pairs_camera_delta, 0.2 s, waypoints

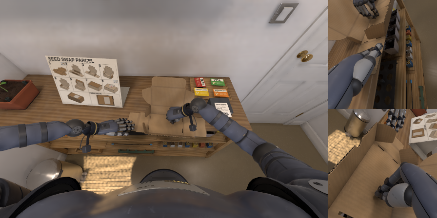R 53 80 699, 1 47 88, -99 -10 7, 0, tips 11 47 123, 21 44 123, 3 53 126, -13 51 122, -28 53 110. L -262 151 660, 4 54 84, -88 41 -22, 27, tips 55 -104 74, 26 -141 100, 4 -150 106, -18 -145 97, -40 -123 85. Base. Head 0 56. Camera 1465, 0 -56 -83

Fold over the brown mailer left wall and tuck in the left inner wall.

R: position x=+4 y=+1 z=+1 thumb thumb_x=+5 thumb_y=+7 thumb_z=-2 index index_x=+0 index_y=+1 index_z=+0 middle middle_x=+1 middle_y=-5 middle_z=-2 ring ring_x=+0 ring_y=+0 ring_z=+0 little little_x=+0 little_y=+0 little_z=+0 | L: position x=+3 y=+15 z=-2 rotation rx=+1.5 ry=-0.9 rz=-4.9 grip=+1 thumb thumb_x=+0 thumb_y=+0 thumb_z=+0 index index_x=+0 index_y=-3 index_z=-4 middle middle_x=+0 middle_y=-3 middle_z=-4 ring ring_x=+1 ring_y=+0 ring_z=+0 little little_x=+0 little_y=+0 little_z=+0 | base forward=+0 left=+0 turn_left=+0.0
